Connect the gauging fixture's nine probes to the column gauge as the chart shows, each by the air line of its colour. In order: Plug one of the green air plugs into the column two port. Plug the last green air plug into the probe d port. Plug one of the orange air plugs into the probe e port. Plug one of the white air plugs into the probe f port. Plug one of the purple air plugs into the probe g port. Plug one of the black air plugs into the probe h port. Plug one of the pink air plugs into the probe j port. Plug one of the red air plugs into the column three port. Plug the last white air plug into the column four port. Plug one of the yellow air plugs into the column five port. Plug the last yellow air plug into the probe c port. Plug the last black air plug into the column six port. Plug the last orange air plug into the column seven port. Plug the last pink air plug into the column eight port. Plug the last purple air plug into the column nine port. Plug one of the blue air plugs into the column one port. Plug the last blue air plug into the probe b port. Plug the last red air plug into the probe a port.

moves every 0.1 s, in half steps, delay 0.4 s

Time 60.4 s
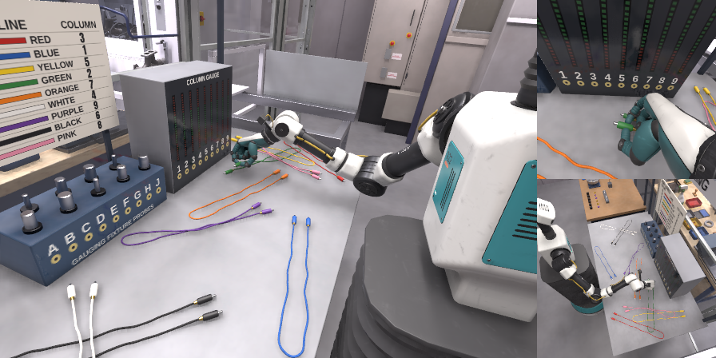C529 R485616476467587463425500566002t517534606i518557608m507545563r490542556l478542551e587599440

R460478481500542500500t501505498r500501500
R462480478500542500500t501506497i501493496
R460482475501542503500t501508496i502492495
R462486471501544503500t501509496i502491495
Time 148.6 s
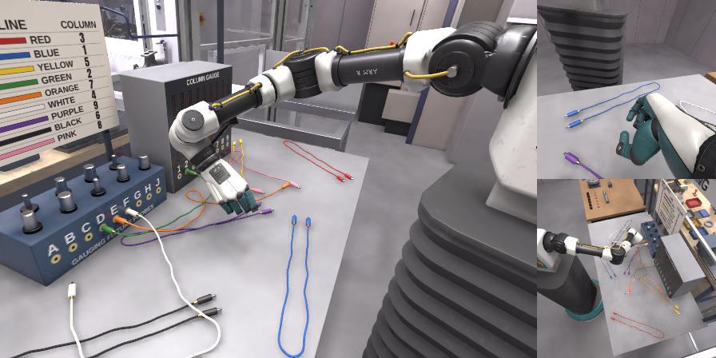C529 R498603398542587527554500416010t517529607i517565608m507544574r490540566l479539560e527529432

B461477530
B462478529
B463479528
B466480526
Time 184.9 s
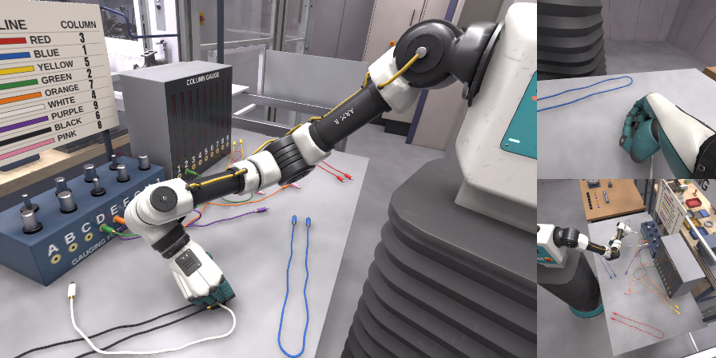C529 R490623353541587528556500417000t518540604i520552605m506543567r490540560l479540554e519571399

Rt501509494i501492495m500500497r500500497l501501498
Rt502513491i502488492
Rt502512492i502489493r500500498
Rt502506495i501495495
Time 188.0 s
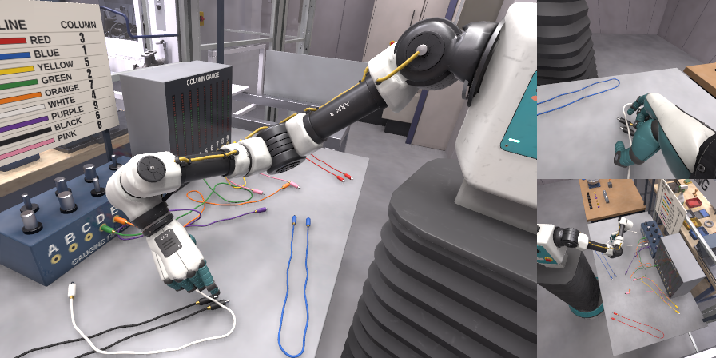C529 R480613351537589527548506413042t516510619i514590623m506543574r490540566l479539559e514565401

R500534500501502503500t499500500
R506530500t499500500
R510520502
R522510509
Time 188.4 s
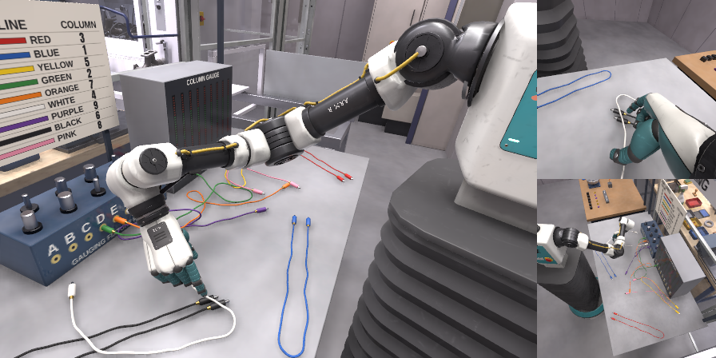C529 R475614352532591525538512408051t516502624i515592625m506543574r490540566l479539559e513562405

R535502514
R541498521
R539500520
R534504518
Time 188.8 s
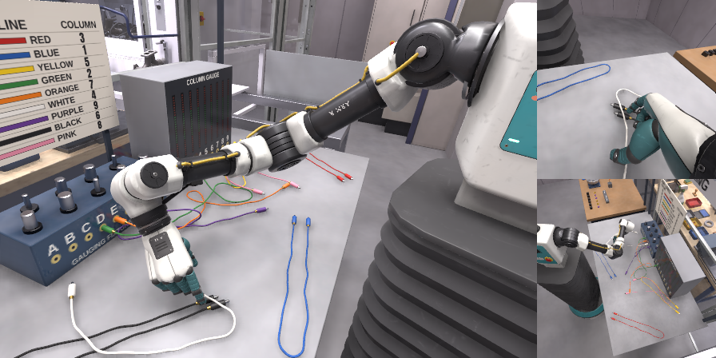C529 R475620353531591526537513408051t515502624i515592625m506543574r490540566l479539559e515565403

R530508517
R534508516
R537502515
R525484508
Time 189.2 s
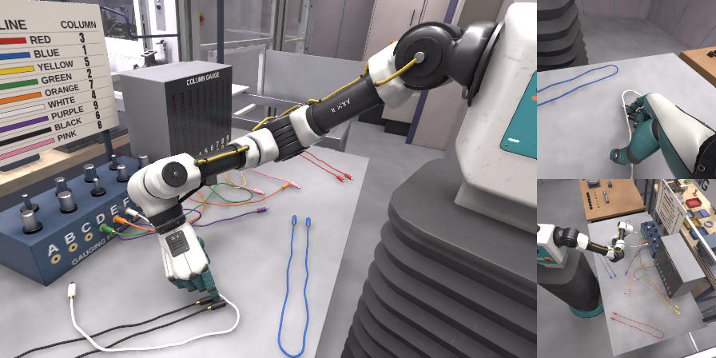C529 R482621356531592526537513408051t515502624i515592625m506543574r490540566l479539559e518562412

R505468498
R472460467493500497500
R447466439487500495500
R432488422483500493500
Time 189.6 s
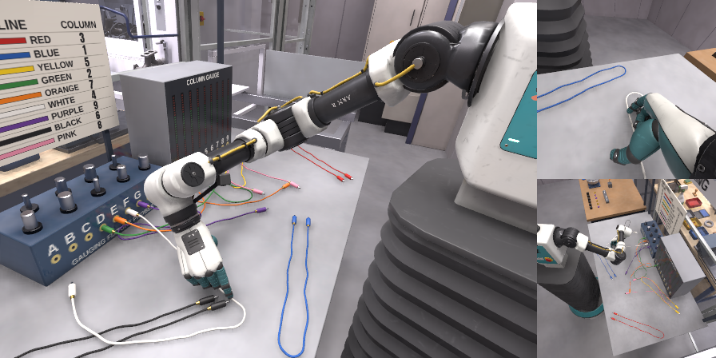C529 R488622360531592525537513408051t515502624i515592625m506543574r490540566l479539559e519558420

R434504423483500493500
R459508447
hold
R501498498
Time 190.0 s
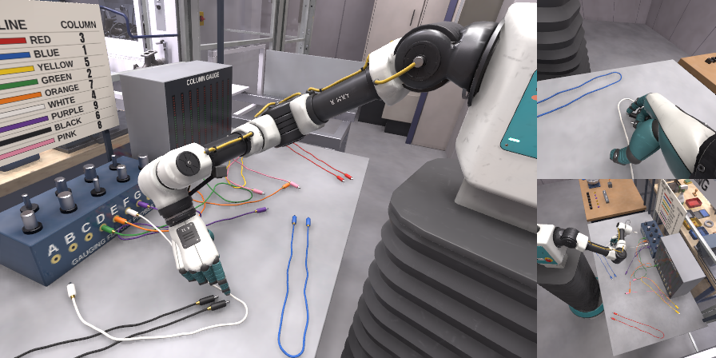C529 R484616355532592521537508408051t515502624i515592625m506543574r490540566l479539559e516558416

hold
hold
hold
R501498498500500500500
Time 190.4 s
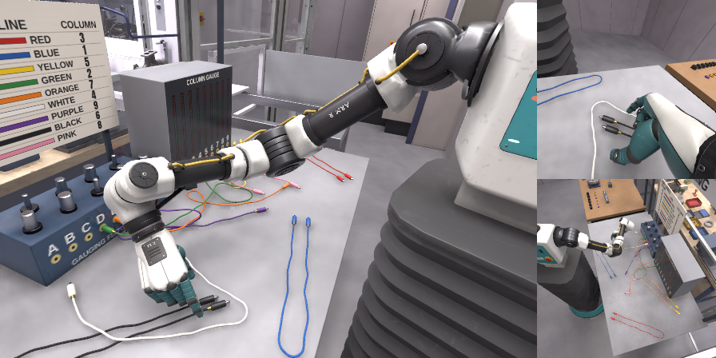C529 R475618343536592514537500407051t515502624i515592625m506543574r490540566l479539559e514566398

hold
hold
R506496507502498501500
R509494515506498502500
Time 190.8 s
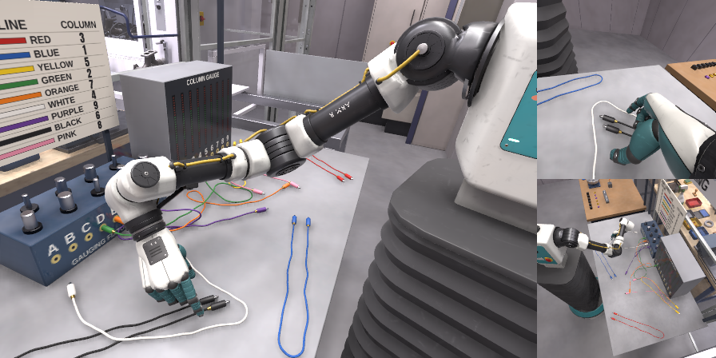C529 R475617344535592514537500407051t515502624i515592625m506543574r490540566l479539559e514566399

R512494522507496503500
R512496524509496504500
R514496525509496504500
R512494524509496504500
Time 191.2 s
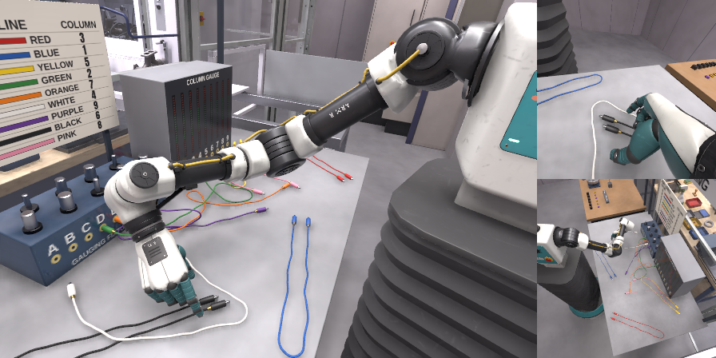C529 R475618344535592515538500407051t515502624i515592625m506543574r490540566l479539559e514566399

R512494522507496503500
R511496520507496503500
R509496515
R506498511504498502500
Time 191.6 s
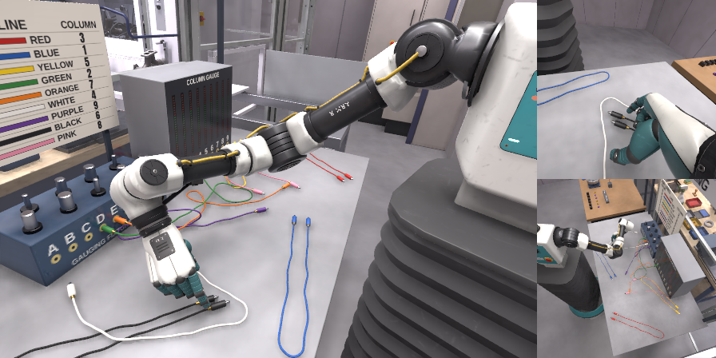C529 R477617349533592521540507409051t515502624i515592625m506543574r490540566l479539559e515565403

R504512506
R504524502
R503526497
R504518495
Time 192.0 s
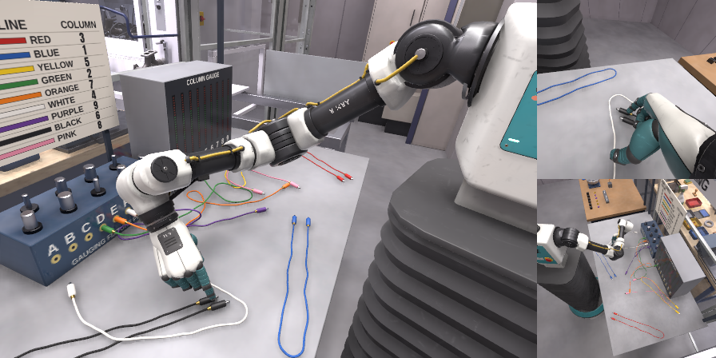C529 R478617354530592526542512410051t515502624i515592625m506543574r490540566l479539559e515563407

R506510490
R509502484
R511498479
R511496479
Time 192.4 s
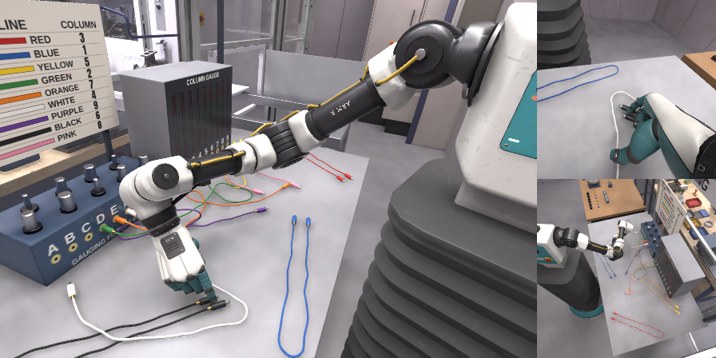C529 R479621354530592527542512410051t515502624i515592625m506543574r490540566l479539559e517565406

R508496486
hold
hold
hold
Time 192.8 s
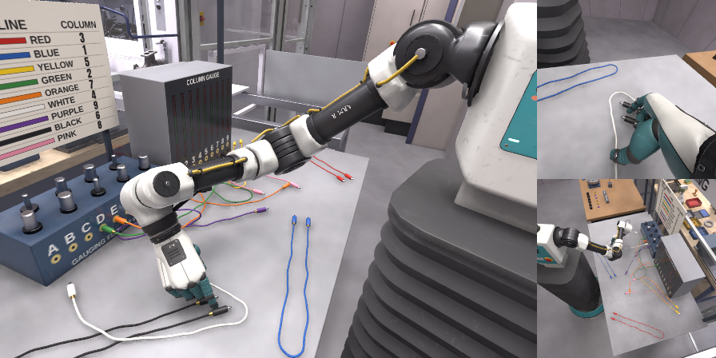C529 R480622352530592527542512410051t515502624i515592625m506543574r490540566l479539559e518567403

R502496496t501505497i500492492
R500494494496500498500t501512489i500488484
R501492492494500498500t500513483i501488483
R499492491493500497500t500509486i502491490
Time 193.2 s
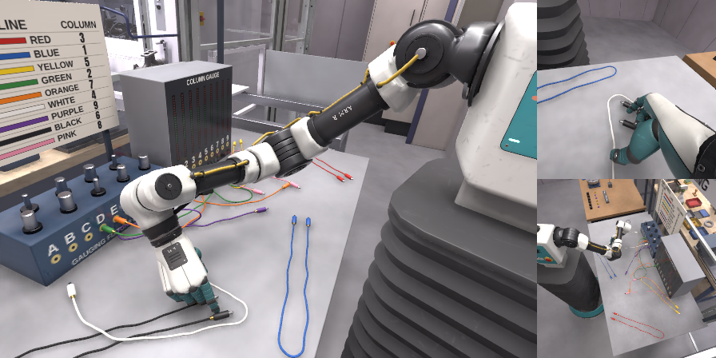C529 R481622350530592527542513410051t515502624i515592625m506543574r490540566l479539559e518568402

R499496491493500497500t500509492i502490497
R497500490493500497500t501509498i502488500
R499504491493500497500t501511499i500495500
R500508489493500497500i500495500
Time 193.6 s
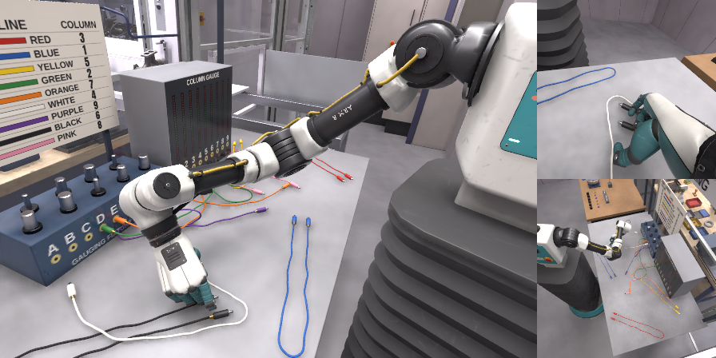C529 R481622349531592525543510410033t517513615i515579611m506543574r490540566l479539559e518568402

R501512492493500497500t500498499i500498499r500500499
R501512492494500498500t499496500i500498500r499500500
R500510496496500498500t500499500i500499500r499500500
R500506496t500503500r500500501
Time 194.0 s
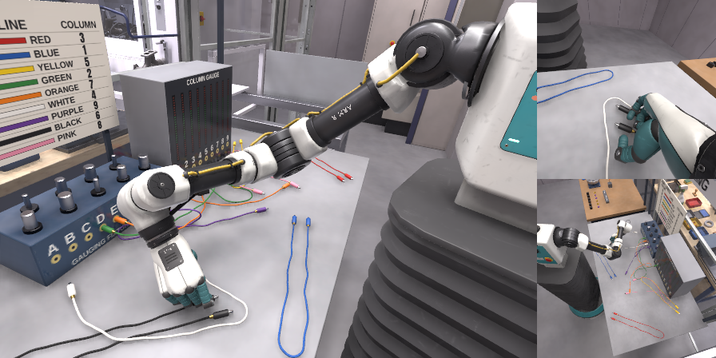C529 R480622347533592521543505410016t517524607i518567608m506543574r490540566l479539559e517568401

Rt501504500
Rt500502499i500497499r501500500
Rt500506498i501493497m500500497r500500497l500501498
Rt500501499i500498499m500501500r500500499l500501500
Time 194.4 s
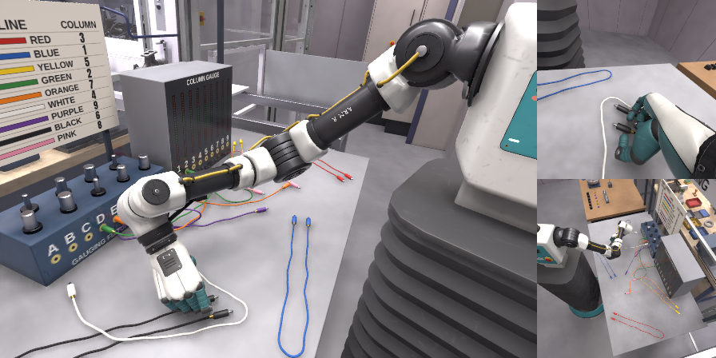C529 R480625346535592517543500410015t517524606i517566608m506543574r490540566l479539559e517569398

Rt500500501i499502501m500500501r500500501l500500501
R502502501i499504502
R502512501
R502520501i500501500
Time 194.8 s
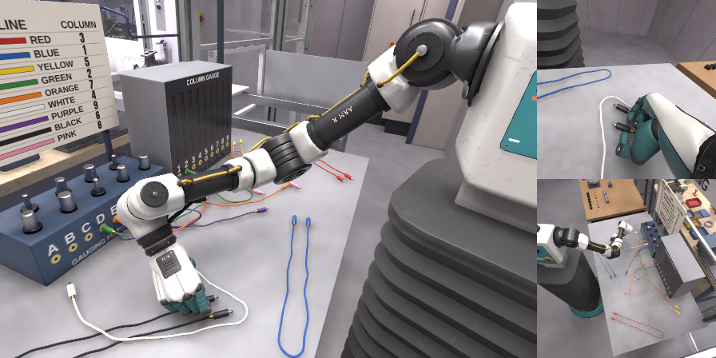C529 R480625346535592517543500410009t517529606i518562607m506543573r490540566l479539559e517569398

R503518499
R503510497
hold
hold
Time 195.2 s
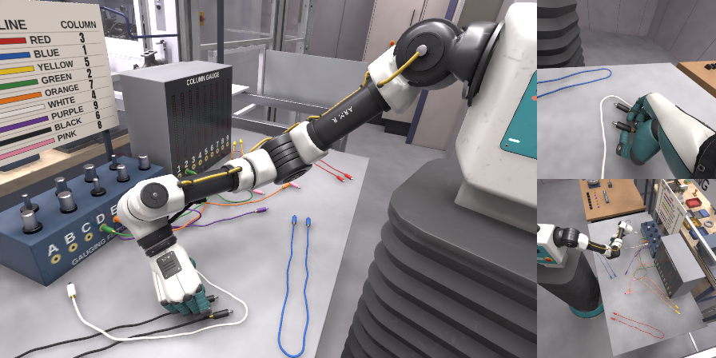C529 R480627346535592517543500410010t517529606i518564608m506543574r490540566l478539560e518570397

R504504500t500502501i500499501
R506502500t499505501i500496501
hold
R506500500i500495500
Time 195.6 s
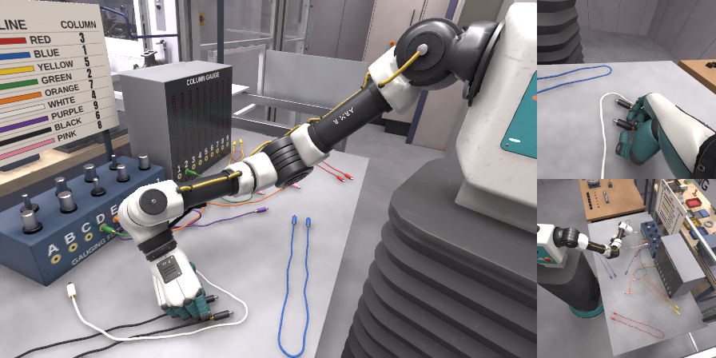C529 R480629346534592517543500410010t518529606i518564607m506543574r490540566l478539560e518571396

Ri501495500
R504498500t500502500i501495500
R504494500t500499499i500499499
R504488500t501504497i501495497m500500498r500501498l501501498
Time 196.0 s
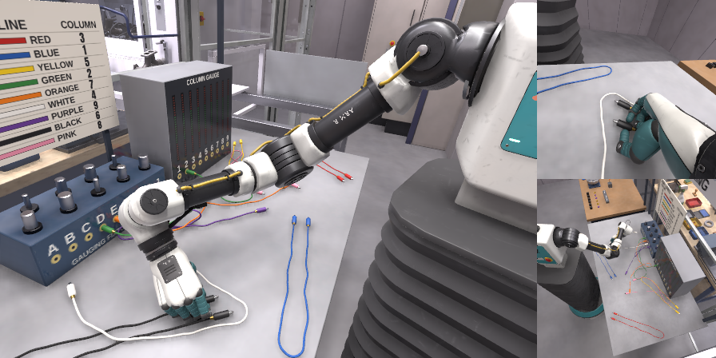C529 R480629346534592517543500410005t518532606i518561608m506543574r490540566l478539560e518571396

R503472499t501508495i501492494m500500497r500500497
R501456498t501505498i501496498m500500497l501500497
R502442501t500504499i501496499m500500497r500500497l501500497
R502440501m500500497r500500497
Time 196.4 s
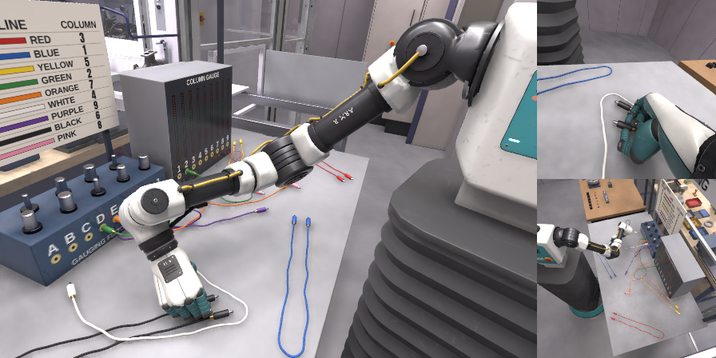C529 R480628346534592517543500410003t517533607i519558608m506543574r490540566l478539560e518571397

R502458501m500500497r500500497l500500498
R503480499t500505498i500494497m500500497r500500497l500500498
hold
Ri501494497m500500497r500500497l500501498
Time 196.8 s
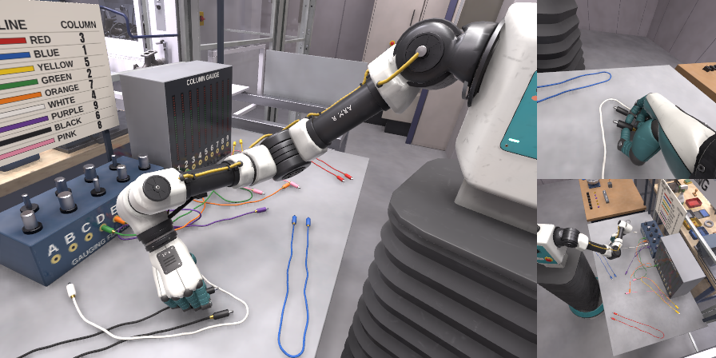C529 R480622346534592517543500410001t518534606i519557607m507543571r490540563l479539557e517568401

hold
R500492500500504500500t501505498m500500497r499501498l500501498
R496482498504512502500
R494478498510520502500
